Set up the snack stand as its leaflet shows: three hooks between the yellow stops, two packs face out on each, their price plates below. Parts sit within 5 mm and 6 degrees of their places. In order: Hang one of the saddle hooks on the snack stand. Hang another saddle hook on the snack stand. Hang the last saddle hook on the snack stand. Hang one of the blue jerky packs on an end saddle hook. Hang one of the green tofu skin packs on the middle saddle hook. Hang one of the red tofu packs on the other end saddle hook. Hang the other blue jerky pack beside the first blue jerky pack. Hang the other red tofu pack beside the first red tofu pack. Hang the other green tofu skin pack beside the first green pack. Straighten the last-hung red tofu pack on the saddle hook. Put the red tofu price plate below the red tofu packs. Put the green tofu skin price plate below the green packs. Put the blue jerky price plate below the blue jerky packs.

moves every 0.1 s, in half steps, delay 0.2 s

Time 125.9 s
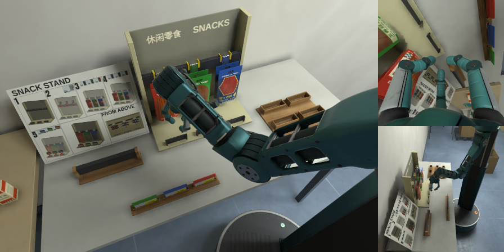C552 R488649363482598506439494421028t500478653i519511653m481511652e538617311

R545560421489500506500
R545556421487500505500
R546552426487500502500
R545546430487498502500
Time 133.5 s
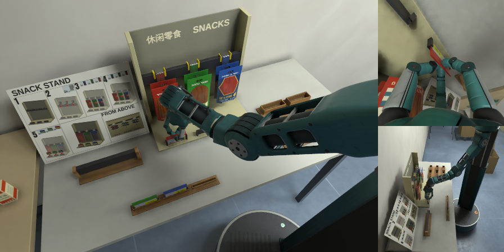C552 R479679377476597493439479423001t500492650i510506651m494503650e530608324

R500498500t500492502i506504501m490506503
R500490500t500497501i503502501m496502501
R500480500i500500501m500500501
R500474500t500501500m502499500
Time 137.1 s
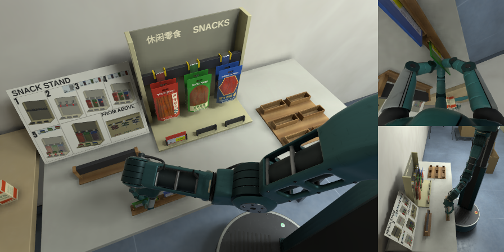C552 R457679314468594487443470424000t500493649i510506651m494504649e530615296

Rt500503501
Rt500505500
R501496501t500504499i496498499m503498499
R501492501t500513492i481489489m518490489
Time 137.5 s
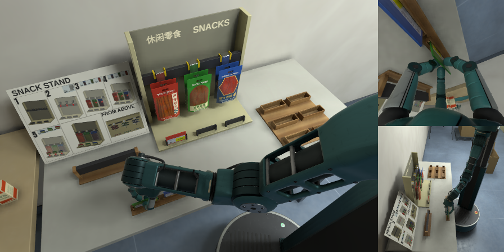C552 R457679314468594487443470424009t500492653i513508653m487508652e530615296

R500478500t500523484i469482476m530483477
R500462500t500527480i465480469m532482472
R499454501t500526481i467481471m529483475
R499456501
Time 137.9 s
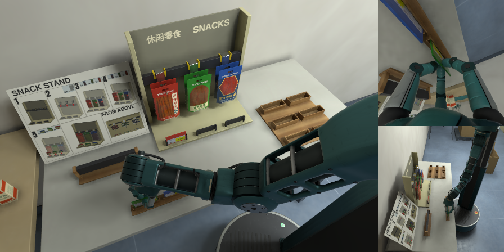C552 R457674314468594487443470424000t500495651i509505651m494504649e530616296

R497472500m528484475
R499490499
hold
R500500500
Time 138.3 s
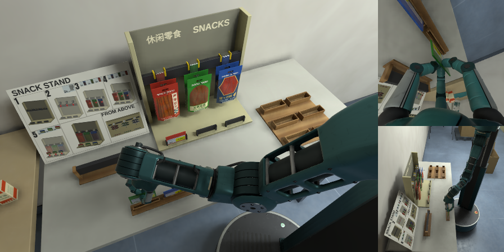C552 R457668314468594487443470424000t500495651i509505651m494503649e529615297

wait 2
R512498522
R526498546
R541498567
R550496581
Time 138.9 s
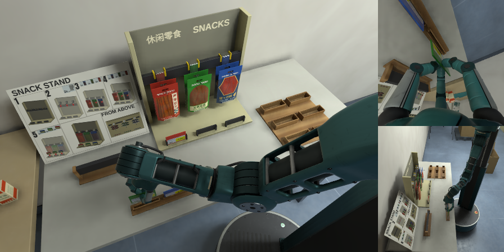C552 R458668317469594487443470424000t500495651i509505651m494503649e531616298

R558496585501500499500
R558498585
R561500585501500499500
R562502586500498497500
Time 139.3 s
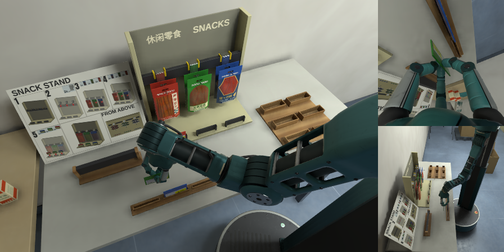C552 R470667334469594487443471424000t500495651i509505651m494503649e538618303

R565502586
R564500588503500497500
R562498586503500497500
R561498585
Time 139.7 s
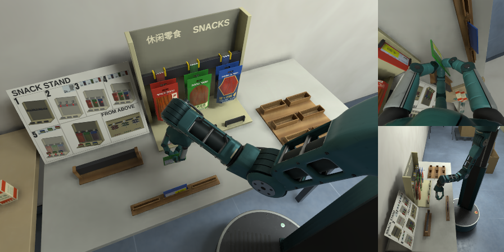C552 R484668353470595486443471423000t500495651i509505651m494503649e544619309

R559500584501500499500
R556502584501500496500
R555504585
R555508582
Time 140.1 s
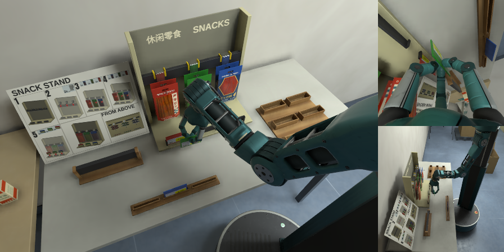C552 R497668371472595487443472423000t500495651i509505651m494503649e546617317

R547508564
R535506545501500499500
R518502522
hold
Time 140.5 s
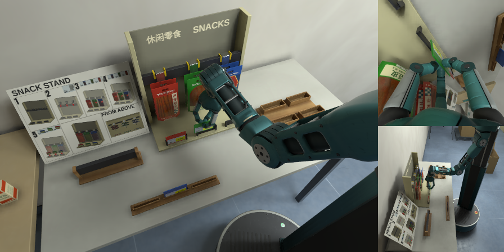C552 R508669387473595486443473423000t500495651i509505651m494503649e548615325

hold
R499500499
hold
hold
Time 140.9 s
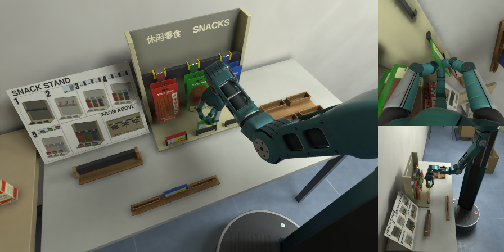C552 R510669389473595487443473423000t500495651i509505651m494503649e548614325

R499500501501498499500
R499498504
R496500504501498499500
R497506503
R500510500
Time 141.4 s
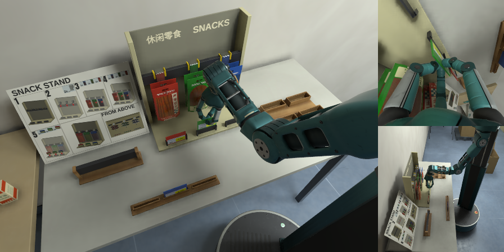C552 R509669389474596487443474422000t500495651i509505651m494503649e547614326

R501510501
R501512499
R500512500
R500512500
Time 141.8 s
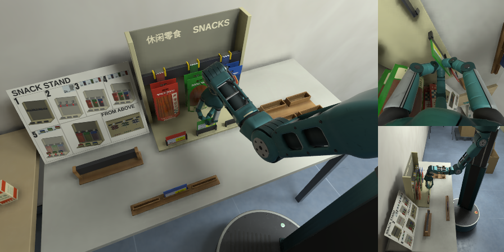C552 R509671390474596487443475422000t500495651i509505651m494503649e547614326

R500510500
R500510500
R500512500
R500512500
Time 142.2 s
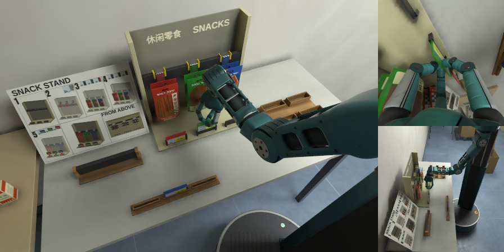C552 R509674389475596487443475422000t500495651i509505651m494503649e547614326

R500510500
R500510500
R500512500
R500512500
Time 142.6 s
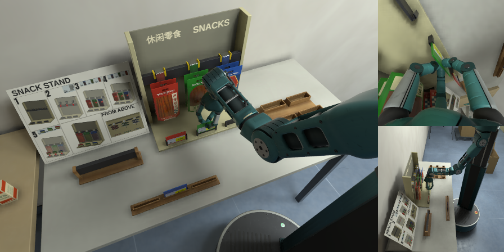C552 R509676389474596487443474422000t500495651i509505651m494503649e547614326

R500512500
R500508500
hold
hold
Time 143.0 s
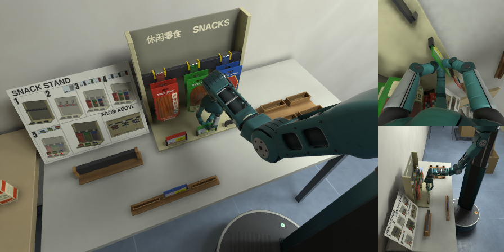C552 R509679389475596487443475422000t500495651i509505651m494503649e547614326

R499502501t500514492i482489488m516491489
R499500501t500499500i499500500m501500500
Ri501500500m499500500
Rt500498500i501500500m499501500
Rt500498500i500500499m499501499
